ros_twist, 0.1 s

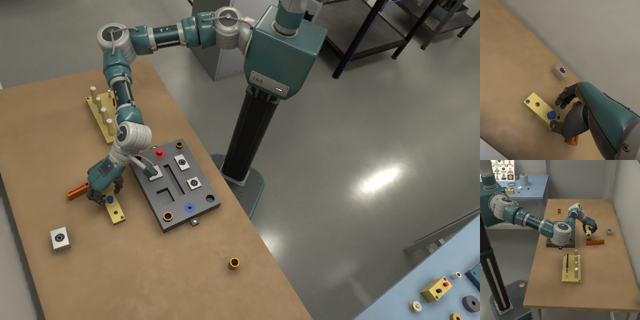R 594 -268 59, 0 1 -100, 90 -44 0, 32, tips 15 23 124, 23 71 125, 6 70 125, -10 40 66, -21 39 60. Base. Camera 934 80 980, -58 -4 -81, -37 91 21

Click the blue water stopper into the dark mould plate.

twist: {linear: {x: 0.000, y: 0.000, z: -0.050}, angular: {x: 0.00, y: 0.00, z: 0.00}}
gripper: {position: 0.032}
thumb: {thumb_x: 0.000, thumb_y: 0.000, thumb_z: 0.000}
index: {index_x: 0.000, index_y: 0.000, index_z: 0.000}
middle: {middle_x: 0.000, middle_y: 0.000, middle_z: 0.000}
ring: {ring_x: 0.000, ring_y: 0.000, ring_z: 0.000}
little: {little_x: 0.000, little_y: 0.000, little_z: 0.000}
cmd_vel: {linear: {x: 0.000, y: 0.000}, angular: {z: 0.00}}
